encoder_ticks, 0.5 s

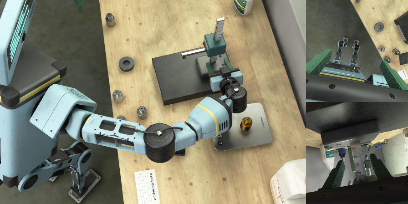R joints -38 105 53 62 -10 63 -89, 583 -533 133, 60 69 -40, -76 65 -1, 58. L joints 160 -2 -75 66 -53 115 -97, 361 -56 399, 0 0 -100, 0 -100 0, 110. Torso joints 398. Camera -136 -826 1429, 32 28 -91, 59 -81 -4
1615,3245,2646,2755,1938,2769,1030,58,3868,2021,1197,2797,1449,3359,944,110,398

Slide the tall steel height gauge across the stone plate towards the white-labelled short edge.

1567,3294,2648,2771,1985,2705,1006,39,3868,2021,1197,2797,1449,3359,944,110,398
